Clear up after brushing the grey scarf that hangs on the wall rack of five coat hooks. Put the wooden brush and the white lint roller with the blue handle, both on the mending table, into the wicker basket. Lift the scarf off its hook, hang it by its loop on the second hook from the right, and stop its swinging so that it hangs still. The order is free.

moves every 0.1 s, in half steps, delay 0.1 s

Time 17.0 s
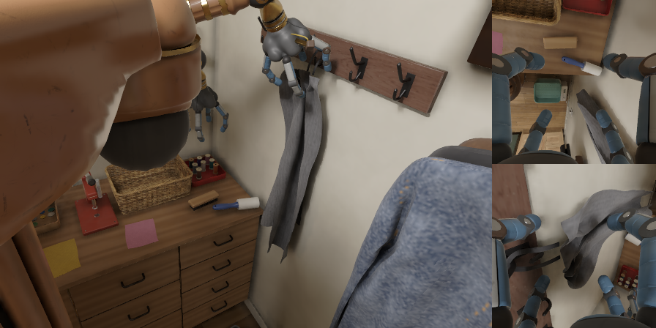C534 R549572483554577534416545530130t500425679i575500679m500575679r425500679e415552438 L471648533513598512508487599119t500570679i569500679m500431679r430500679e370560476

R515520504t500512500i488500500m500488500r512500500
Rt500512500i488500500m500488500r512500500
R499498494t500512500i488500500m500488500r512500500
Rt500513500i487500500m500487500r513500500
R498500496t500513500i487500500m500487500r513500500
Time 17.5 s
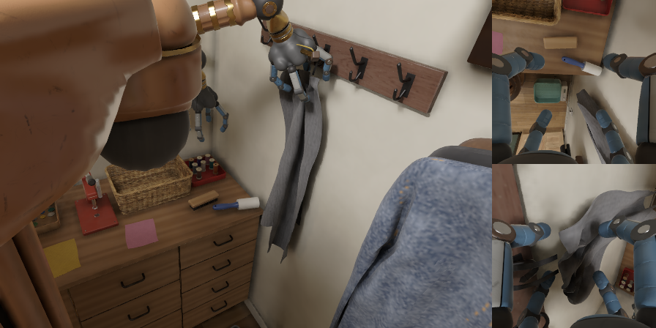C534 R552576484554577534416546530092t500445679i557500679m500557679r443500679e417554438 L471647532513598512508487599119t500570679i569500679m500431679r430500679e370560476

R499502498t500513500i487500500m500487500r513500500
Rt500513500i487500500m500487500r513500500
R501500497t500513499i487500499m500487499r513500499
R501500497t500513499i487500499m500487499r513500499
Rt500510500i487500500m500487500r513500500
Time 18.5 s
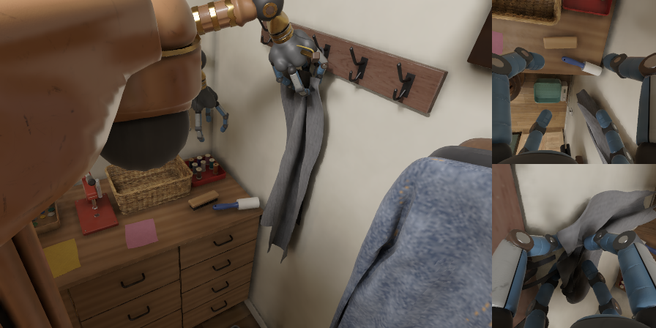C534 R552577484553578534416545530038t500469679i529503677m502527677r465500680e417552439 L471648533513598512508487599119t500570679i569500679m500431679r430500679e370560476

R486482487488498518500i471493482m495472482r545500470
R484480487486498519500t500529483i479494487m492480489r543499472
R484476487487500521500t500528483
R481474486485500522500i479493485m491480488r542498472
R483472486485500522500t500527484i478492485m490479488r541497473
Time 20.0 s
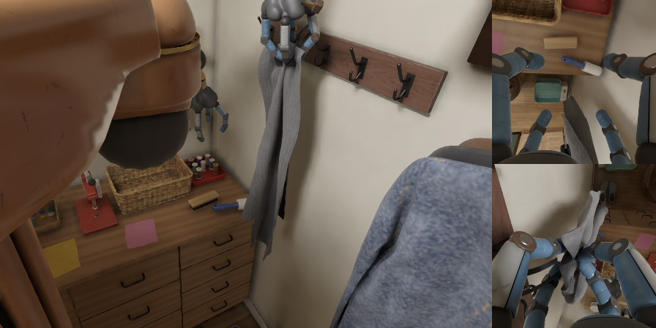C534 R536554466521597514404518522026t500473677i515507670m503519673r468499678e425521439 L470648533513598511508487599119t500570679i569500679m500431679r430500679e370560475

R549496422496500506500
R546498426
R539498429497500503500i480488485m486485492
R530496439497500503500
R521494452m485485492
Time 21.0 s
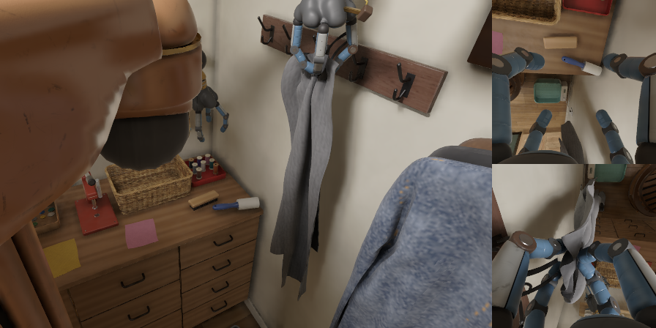C534 R550553442516598511403513521026t500473677i514507670m502519673r468498678e439512441 L471648532513598512508487599119t500570679i569500679m500431679r430500679e370560475

hold
R498496494
R496496495i480485484m483488493r544499470
hold
R497496497
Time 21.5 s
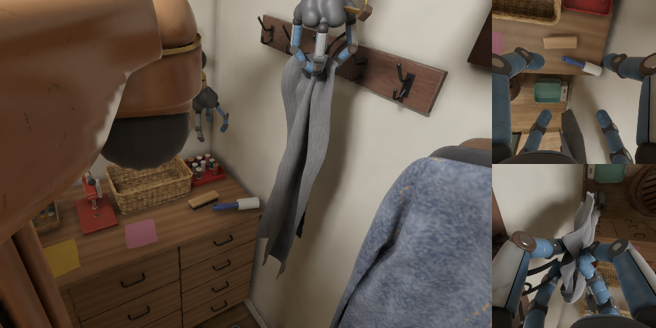C534 R550553442516598511403513521026t500473677i514507670m502519673r468498678e439512441 L471648532513598512508487599119t500570679i569500679m500431679r430500679e370560475

Ri480484484m483489494
hold
R501502497
R514512503499494503500
R527520508498490505500
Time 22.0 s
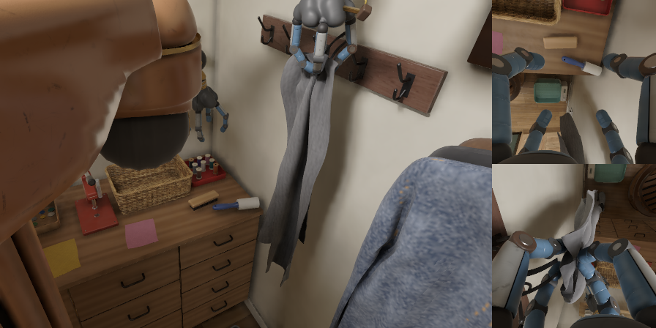C534 R550554442515598510403513521026t500473677i514506670m502519673r468498678e440512442 L471648532513598512508487599119t500570679i569500679m500431679r430500679e370560475

R537524510498490505500t500527484i480483484m484490495r544500470
R538526512499492503500
R532526514
R526526515i480482484
R521530513
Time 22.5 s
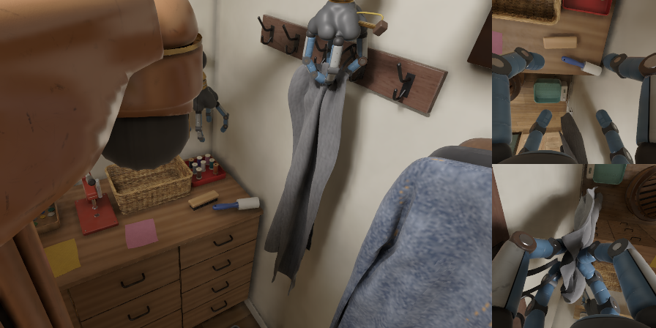C534 R560562446511599510401510514026t500473677i514506670m502519674r468498678e451514445 L471648532513598512508487599119t500570679i569500679m500431679r430500679e370560475

R518534512
R518534512e518532512
R516532511505500496500
R516524511510500487500
R511516506514500481500
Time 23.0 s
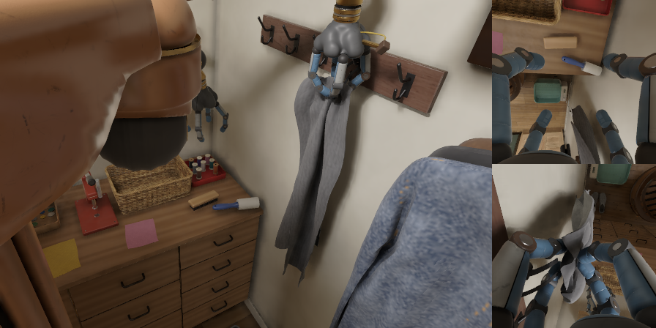C534 R567572451515598513402513514026t500474677i514506670m502519674r468498678e453520447 L471648533513598512508487599119t500570679i569500679m500431679r430500679e370560475

R508512503513500479500
R508512503513500479500
R510512502513500479500
R512512502513502479500
R512510502512502482500i480481484m485491495r544501469
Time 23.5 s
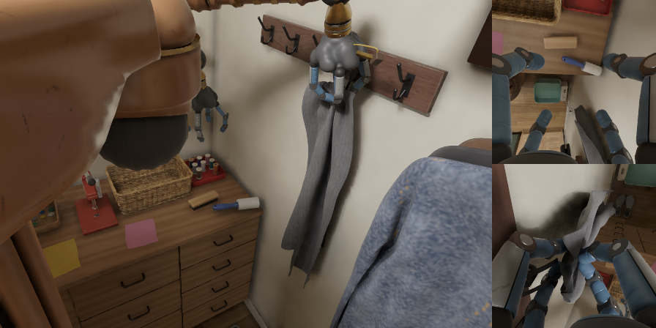C534 R570575453532592523406529516026t500474677i514506670m502519674r468498678e444527447 L470648532513598512508487599119t500570679i569500679m500431679r430500679e370560476

R510506502510500487500
hold
L498498496
hold
hold
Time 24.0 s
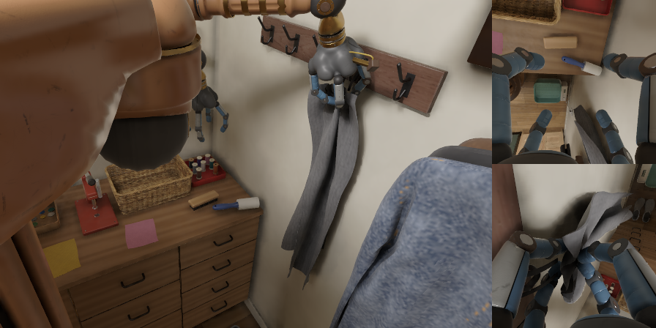C534 R572576454540587528408536518026t500474677i514506670m502519674r468498678e441530446 L471648532513598512508487599119t500570679i569500679m500431679r430500679e370560476

Rt500519490i485491489m490493497r533500480
Rt500506498i496496498m497498500r511500496
R498496496t500499500i501500500m500501500r500500501
R498496494t500499500m500501500r499500500
R498496494t500499499i502499500m499502500
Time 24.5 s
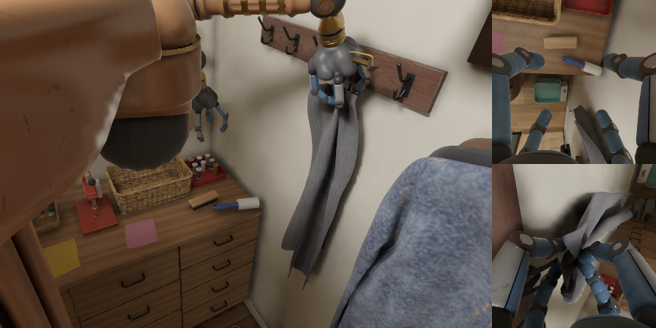C534 R572576454540587528408536518029t500471678i515507670m503520674r466498679e441529446 L471648532513598512508487599119t500570679i569500679m500431679r430500679e370560475

R497494497t500499499i502499500m499503500r499500499
R497494497t500494500i511498503m498512502r495501499
R496492495t500485501i525496507m498523504r487502500
R489478490t500478501i534493508m498527504r480503500
R482460484t500478501i530495506m499525503r476502500
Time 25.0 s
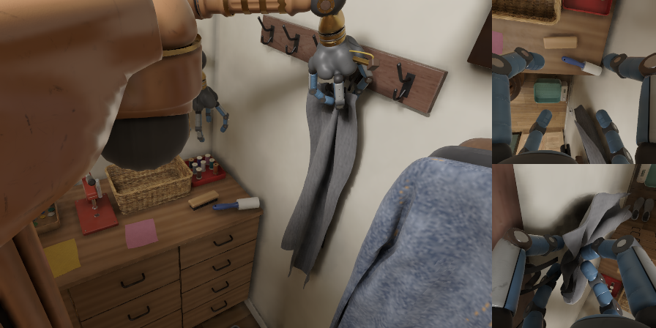C534 R571575453539588528408535518055t500460678i531504675m501535676r457499678e441528446 L471648532513598512508487599119t500570679i569500679m500431679r430500679e370560476

R475444478t500482500i523497502m499521501r479501499
R469434474t500485501i519499501m500519501r481500500
R467432469t500485500i519500500m500519500r485500500
R465436465t500486500i517500500m500517500r488500500
R463438459501502502500m500511500r494500500
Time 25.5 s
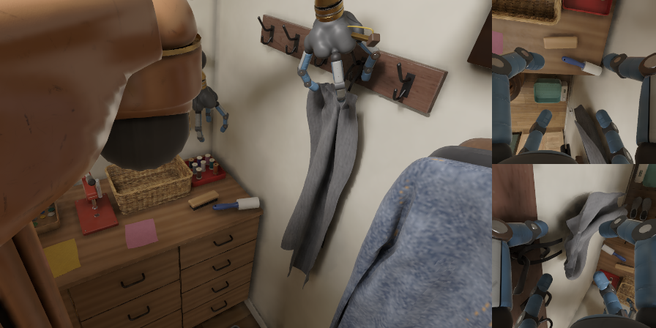C534 R564558447540587528408536518117t500431679i567500679m500567679r427500679e435518442 L471648532513598511508487599119t500570679i569500679m500431679r430500679e370560476

R460440454t500495500r498500500e479480487
R462442438499504503500e484478487
R463444425499506503500
R456446419499506503500
R450448419499504503500
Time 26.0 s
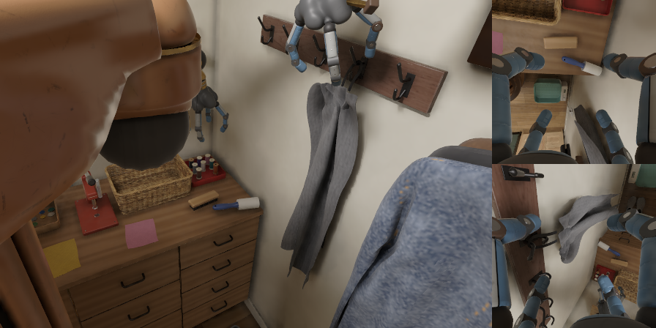C534 R553542431540587528409535522131t500424679i575500679m500575679r424500678e428509436 L471648533513598511508487599119t500570679i569500679m500431679r430500679e370560475

R454452424499504503500
R459458431497504503500
R469468444497504503500 L499498498
R479478461
R489490481498502501500
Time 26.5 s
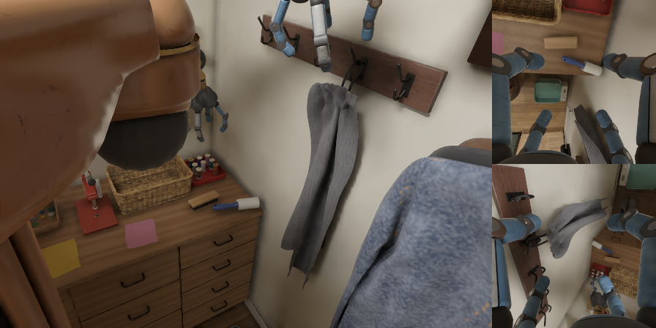C534 R542531412539588526409533525131t500424679i575500679m500575679r424500678e423502431 L470647532513598511508487599119t500570679i569500679m500431679r430500679e370560475

R497496493
hold
hold
hold
R500500496 L498500496
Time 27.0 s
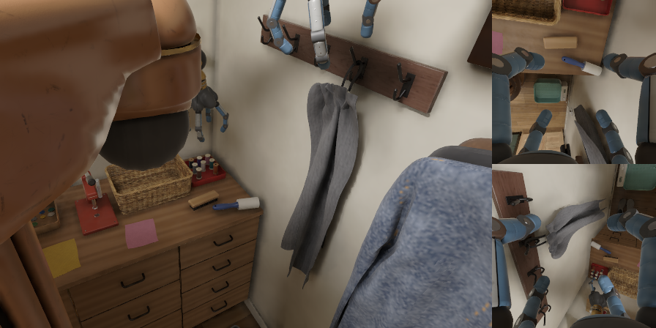C534 R541530412539588525409533526131t500424679i575500679m500575679r424500678e423502431 L471648533513598511508487599119t500570679i569500679m500431679r430500679e370560475

R498506496e505516507 L498506496e507516497
R498516496e503526507 L498514496e508524499
R499522498e502532504 L499522498e508530499
R499528498e501536502 L499526498e508536499
R498536496e501542502 L499534498e508540499
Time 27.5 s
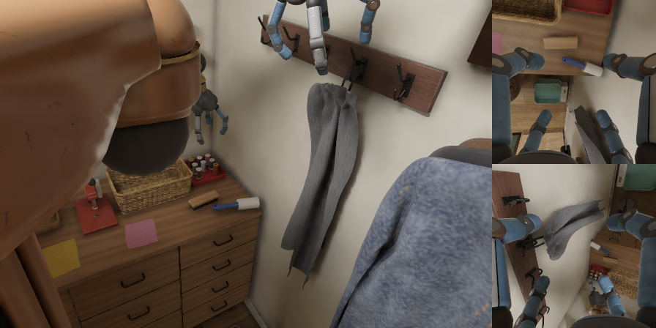C534 R541535412539588525409533525131t500424679i575500679m500575679r424500678e424508431 L471652532513598512508487599119t500570679i569500679m500431679r430500679e370566475

R498542496e500548504 L498540496e510544498
R498548496e500550504 L498546496e510548498
R498546496e500548504 L498544496e510548498
R498536496e501542502 L499536498e510542498
R498532496e501540502 L499532498e508540499
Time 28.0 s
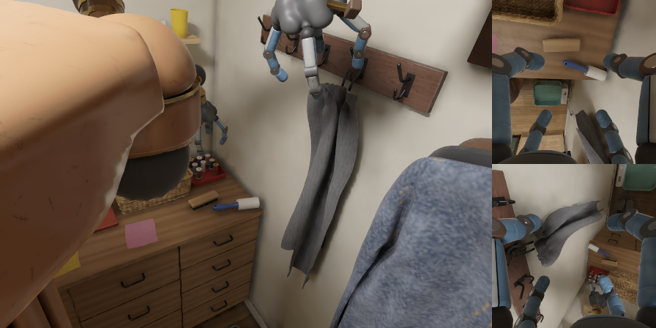C534 R541548412539588525409533525131t500424679i575500679m500575679r424500678e423519432 L471665533513598511508487599119t500570679i569500679m500431679r430500679e370578475

R498534494e502542504 L498536496e508542499
R498532496e502540504 L498532496e508538499
R500530496e501538502 L498530496e508536499
R500532496e501540502 L498530496e508538499
R498538496e502544504 L499536498e510542498
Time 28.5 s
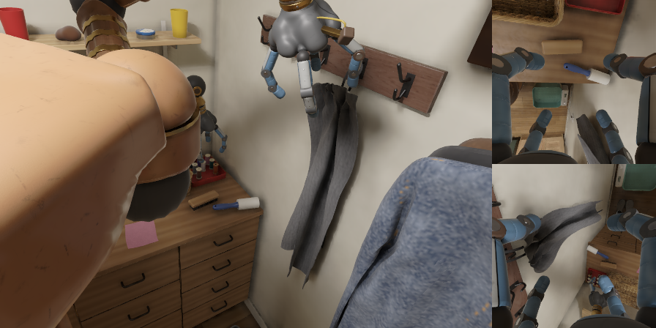C534 R541557412539588525409533525131t500424679i575500679m500575679r424500678e424529432 L470674532513598511508487599119t500570679i569500679m500431679r430500679e370587475

R499534498e502542504 L499532498e510540498
R499532498e501542502 L500532496e508540499
R498538496e501544502 L499538498e508542499
R498536496e501544502 L499536498e508542499
R498536496e501544502 L498536496e508544499
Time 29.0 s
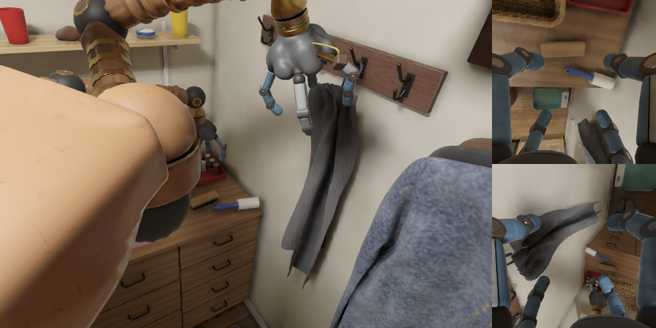C534 R541567412539588525409533525131t500424679i575500679m500575679r424500678e424540432 L471685532513598511508487599119t500570679i569500679m500431679r430500679e370598475

R498538496e502546504 L498536496e508544499
R498538496e502544504 L499536498e508542499
R498536496e501542502 L499534498e508540499
R499536498e501542502 L498534496e508542499
R499534498e501542502 L498534496e508542499
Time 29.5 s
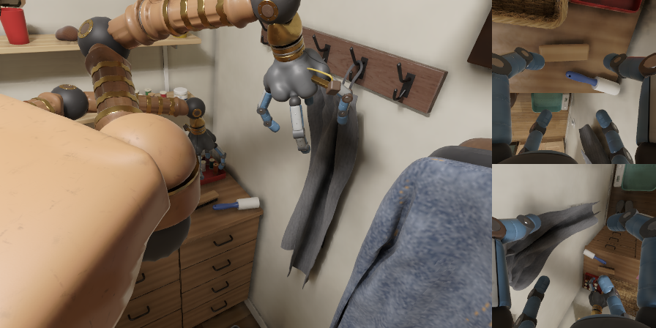C534 R541578412539588525409533525131t500424679i575500679m500575679r424500678e423550432 L471695532513598511508487599119t500570679i569500679m500431679r430500679e370609475

R498534496e501542502 L499534498e508542499
R498536496e502544504 L499536498e508542499
R498536496e502544504 L499536498e508540499
R498536496e501544502 L499536498e508542499
R498538496e501544502 L498536496e508544499
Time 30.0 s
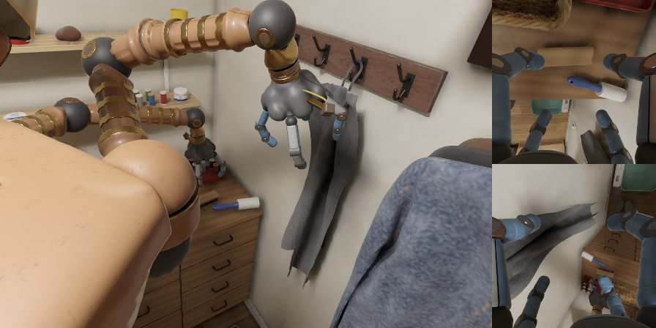C534 R541588412539588525409533525131t500424679i575500679m500575679r424500678e423561432 L471706532513598511508487599119t500570679i569500679m500431679r430500679e370619475

R499536498e502542504 L498536496e508542499
R499532498e502540504 L499532498e508538499
R500532496e501540502 L499530498e508538499
R500536496e501542502 L499534498e508542499
R498538496e501544502 L499536498e508544499
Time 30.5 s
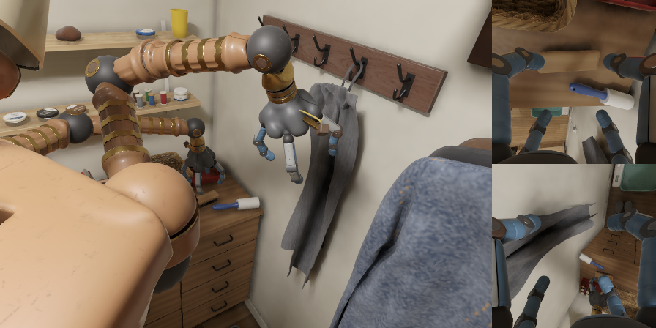C534 R541600412539588525409533525131t500424679i575500679m500575679r424500678e424571432 L470717532513598512508487599119t500570679i569500679m500431679r430500679e370629475

R499536498e501544502 L499536498e508542499
R499534498e501544502 L498536496e506542499
R498532496e501542502 L498530496e506540499
R498524496e503538501 L499522498e506536499
R498516496e503528501 L499516498e508526499
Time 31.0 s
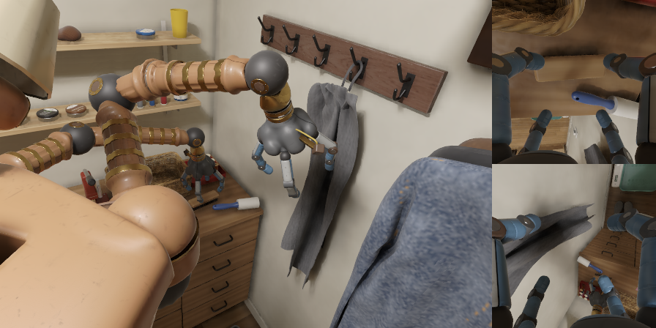C534 R541609412539588525409533525131t500424679i575500679m500575679r424500678e424581431 L470726532513598512508487599119t500570679i569500679m500431679r430500679e370640475

R499510498 L498508496
hold
L499500498
R498500496
hold
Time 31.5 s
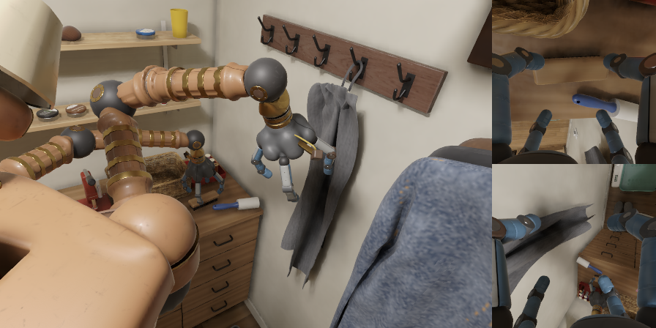C534 R541610412539588525409533525131t500424679i575500679m500575679r424500678e424583431 L470727532513598512508487599119t500570679i569500679m500431679r430500679e370641475

hold
hold
hold
hold
hold
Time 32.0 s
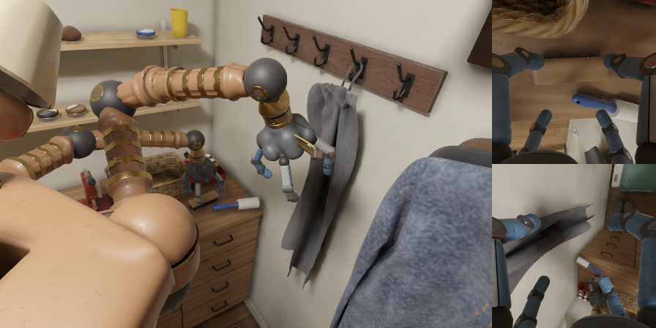C534 R541610412539588525409533525131t500424679i575500679m500575679r424500678e424583431 L470727532513598512508487599119t500570679i569500679m500431679r430500679e370641475

hold
hold
hold
hold
hold
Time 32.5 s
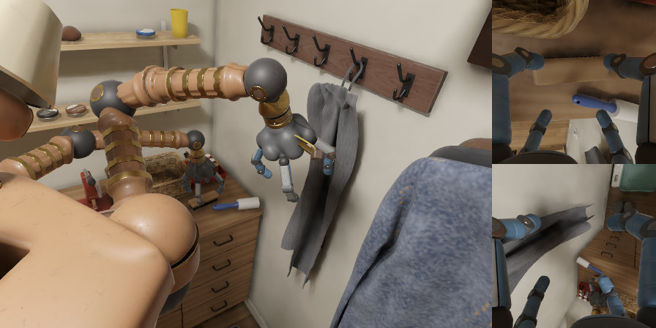C534 R541610412539588525409533525131t500424679i575500679m500575679r424500678e424583431 L470727532513598512508487599119t500570679i569500679m500431679r430500679e370641475

hold
hold
hold
hold
hold
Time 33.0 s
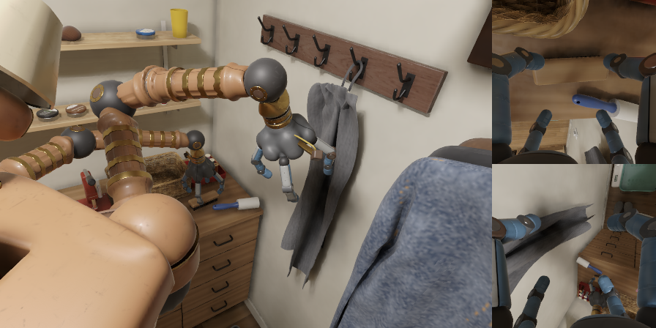C534 R541610412539588525409533525131t500424679i575500679m500575679r424500678e424583431 L470727532513598512508487599119t500570679i569500679m500431679r430500679e370641475

hold
hold
hold
hold
hold
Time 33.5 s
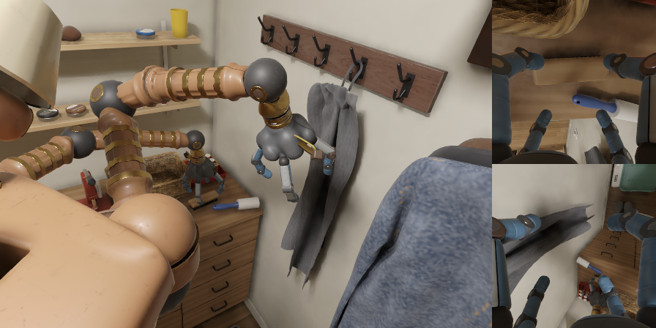C534 R541610412539588525409533525131t500424679i575500679m500575679r424500678e424583431 L470727532513598512508487599119t500570679i569500679m500431679r430500679e370641475

hold
hold
hold
hold
hold
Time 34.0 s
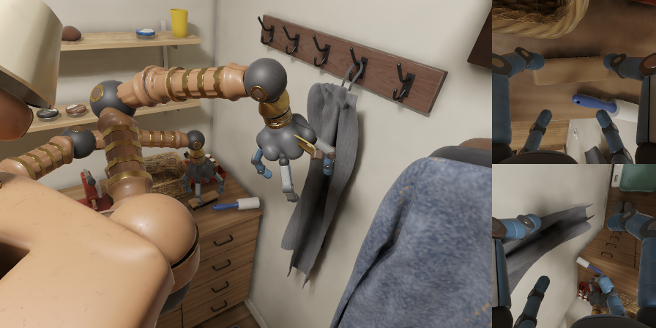C534 R541610412539588525409533525131t500424679i575500679m500575679r424500678e424583431 L470727532513598512508487599119t500570679i569500679m500431679r430500679e370641475

hold
hold
hold
hold
hold
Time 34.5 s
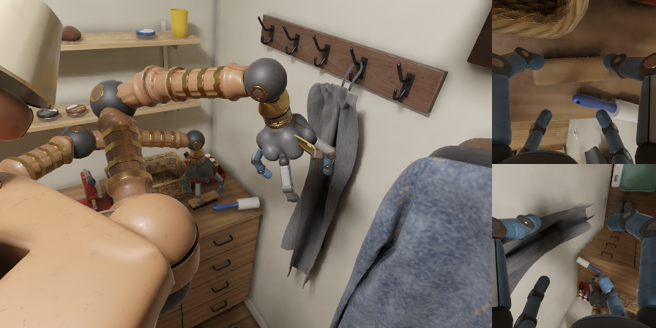C534 R541610412539588525409533525131t500424679i575500679m500575679r424500678e424583431 L470727532513598512508487599119t500570679i569500679m500431679r430500679e370641475

hold
hold
hold
hold
hold
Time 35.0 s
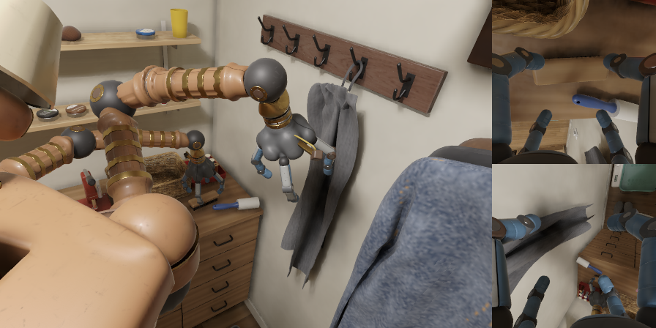C534 R541610412539588525409533525131t500424679i575500679m500575679r424500678e424583431 L470727532513598512508487599119t500570679i569500679m500431679r430500679e370641475

hold
hold
hold
hold
hold
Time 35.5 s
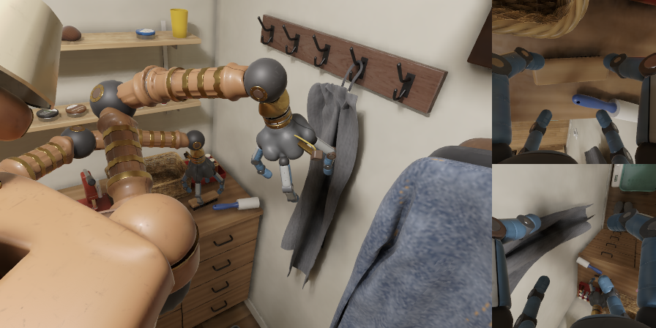C534 R541610412539588525409533525131t500424679i575500679m500575679r424500678e424583431 L470727532513598512508487599119t500570679i569500679m500431679r430500679e370641475

hold
hold
hold
hold
hold
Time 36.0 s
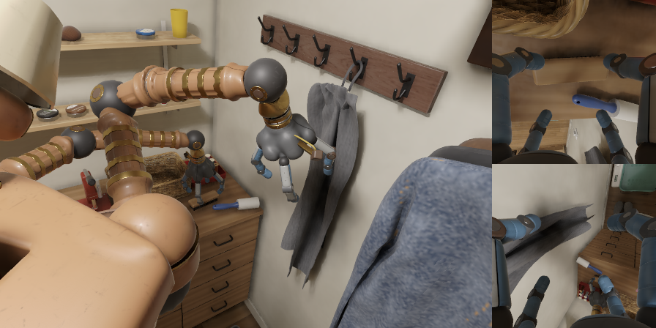C534 R541610412539588525409533525131t500424679i575500679m500575679r424500678e424583431 L470727532513598512508487599119t500570679i569500679m500431679r430500679e370641475

hold
hold
hold
hold
hold
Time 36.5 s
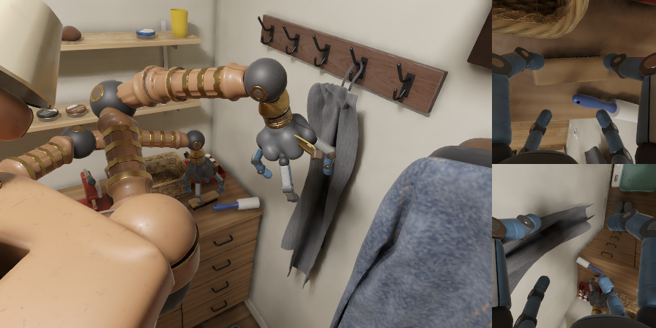C534 R541610412539588525409533525131t500424679i575500679m500575679r424500678e424583431 L470728532513598512508487599119t500570679i569500679m500431679r430500679e370641475

hold
hold
hold
hold
hold
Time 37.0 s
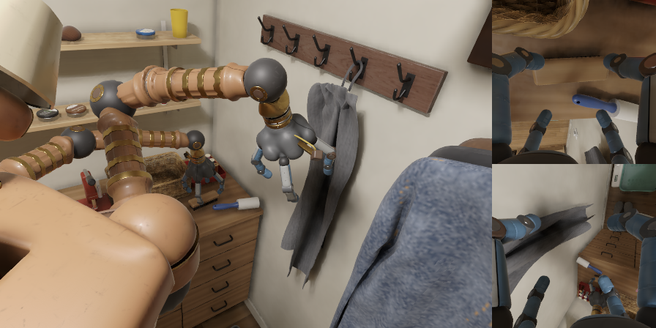C534 R541610412539588525409533525131t500424679i575500679m500575679r424500678e424583431 L470728532513598512508487599119t500570679i569500679m500431679r430500679e370641475

hold
hold
hold
hold
hold
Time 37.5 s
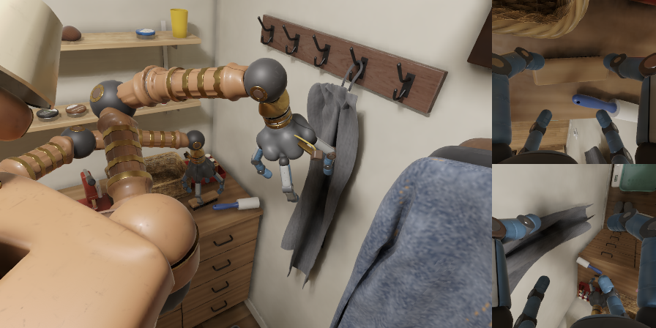C534 R541610412539588525409533525131t500424679i575500679m500575679r424500678e424583431 L470728532513598512508487599119t500570679i569500679m500431679r430500679e370641475

hold
hold
hold
hold
hold
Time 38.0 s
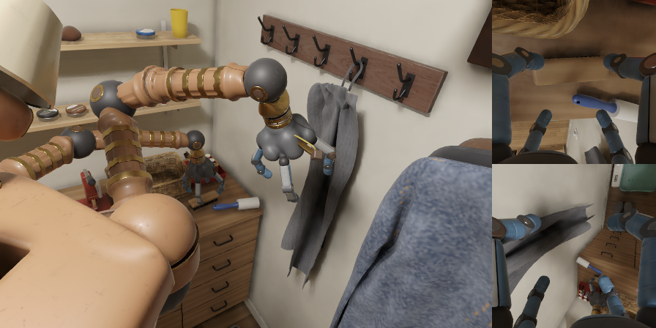C534 R541610412539588525409533525131t500424679i575500679m500575679r424500678e424583431 L470728532513598512508487599119t500570679i569500679m500431679r430500679e370641475

hold
hold
hold
hold
hold
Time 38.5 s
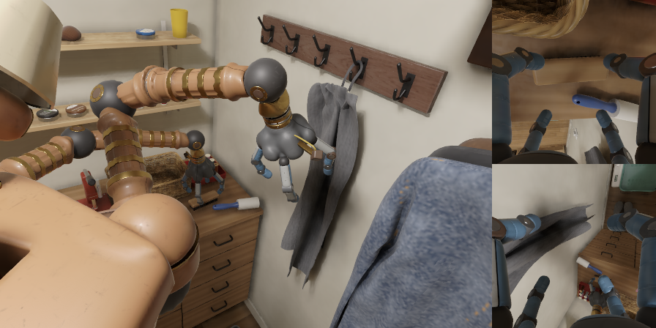C534 R541610412539588525409533525131t500424679i575500679m500575679r424500678e424583431 L470728532513598512508487599119t500570679i569500679m500431679r430500679e370641475

hold
hold
hold
hold
hold
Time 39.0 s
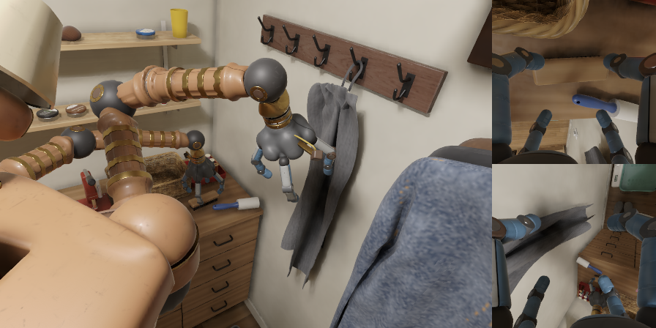C534 R541610412539588525409533525131t500424679i575500679m500575679r424500678e424583431 L470728532513598512508487599119t500570679i569500679m500431679r430500679e370641475

hold
hold
hold
hold
hold
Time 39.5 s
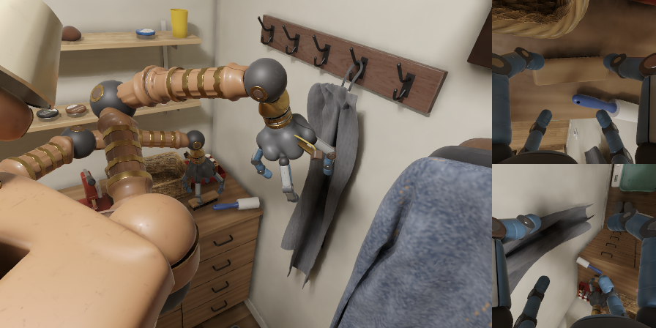C534 R541610412539588525409533525131t500424679i575500679m500575679r424500678e424583431 L470728532513598512508487599119t500570679i569500679m500431679r430500679e370641475

hold
hold
hold
hold
hold
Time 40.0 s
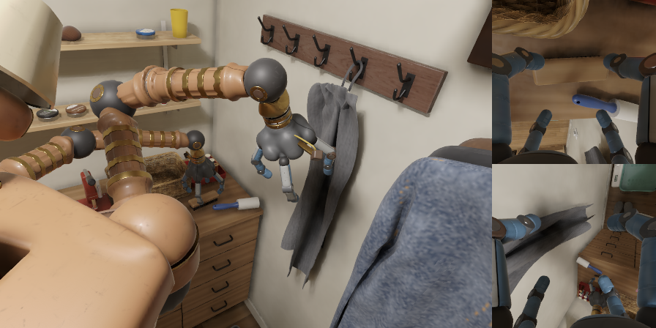C534 R541610412539588525409533525131t500424679i575500679m500575679r424500678e424583431 L470728532513598512508487599119t500570679i569500679m500431679r430500679e370641475

hold
hold
hold
hold
hold
